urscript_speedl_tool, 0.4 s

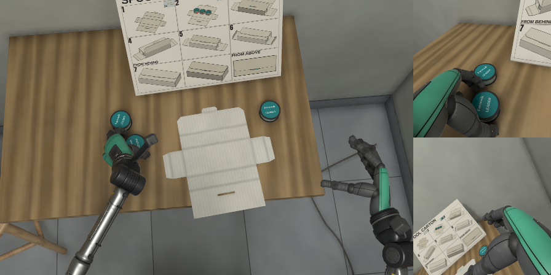R 288 988 307, -78 26 57, 58 -5 81, 96, tips 15 -12 123, 21 106 124, 4 106 125, -13 107 122, -28 104 102. L -196 1219 429, 28 90 34, 77 1 -64, 73, tips 15 -3 125, 24 -90 125, 7 -91 125, -10 -40 66, -21 -39 59. Base. Camera 1241, 0 94 35, 100 0 0

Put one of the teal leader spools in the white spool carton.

speedl(in_tool([0.000, 0.000, 0.000, 0.00, 0.00, 0.00]), a=5) # right
rq_move(0) # right
set_thumb([0.000, 0.000, 0.000]) # right
set_index([0.000, 0.000, 0.000]) # right
set_middle([0.000, 0.000, 0.000]) # right
set_ring([0.000, 0.000, 0.000]) # right
set_little([0.000, 0.000, 0.000]) # right
speedl(in_tool([-0.002, 0.001, 0.005, 0.00, 0.00, 0.00]), a=5) # left
rq_move(83) # left
set_thumb([0.000, -0.005, -0.002]) # left
set_index([0.000, 0.012, 0.000]) # left
set_middle([0.000, 0.010, 0.000]) # left
set_ring([0.000, -0.001, 0.000]) # left
set_little([0.001, 0.000, 0.003]) # left
set_base([0.000, 0.000, 0.000])
